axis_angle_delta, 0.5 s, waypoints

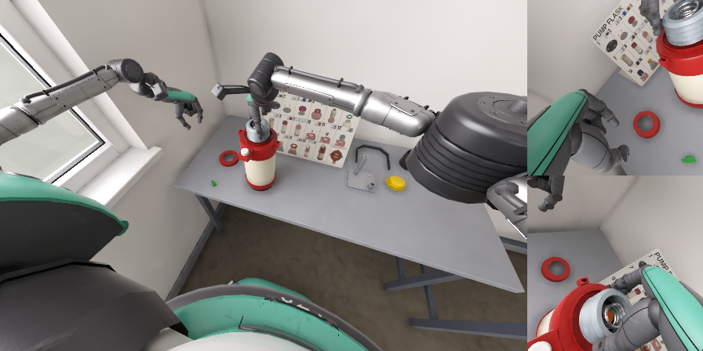R 551 209 994, 3 -2 -100, 86 51 1, 74, tips 15 -2 125, 23 92 128, 6 83 126, -10 43 56, -22 42 51. L 516 433 981, 0 -1 -100, -93 36 0, 17, tips 15 -25 124, 16 -69 125, 6 -44 74, -10 -40 66, -22 -39 60. Base. Head 19 48. Camera 105 26 1345, 58 22 -79, 32 -95 -2

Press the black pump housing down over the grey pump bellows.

right position: 0.0 0.0 3.5; rotation: 0.44 -0.87 0.22 0.1; gripper: 9.6; thumb: 0.0 -0.9 -0.1; index: 0.0 1.1 -0.3; middle: 0.0 2.0 -0.1; ring: 0.0 -0.2 0.4; little: 0.1 -0.2 0.4
left position: 0.0 0.0 0.0; gripper: 1.7; thumb: 0.0 0.0 0.0; index: 0.0 0.0 0.0; middle: 0.0 0.0 -0.1; ring: 0.0 0.0 0.0; little: 0.0 0.0 0.0
